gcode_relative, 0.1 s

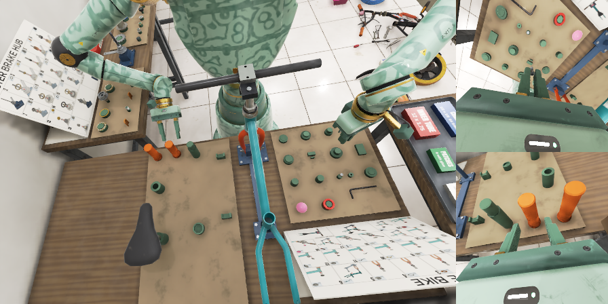R 291 -319 73, 82 1 -57, 1 -100 0, 50. L 484 256 234, 1 0 -100, 34 -94 1, 9. Base. Camera 746 -36 787, -44 -7 -90, 10 99 -13

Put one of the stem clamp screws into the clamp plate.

T2 G91 G1 X-6.4 Y-13.1 Z19.2 A0.4 B0.1 C-0.7 S0.0
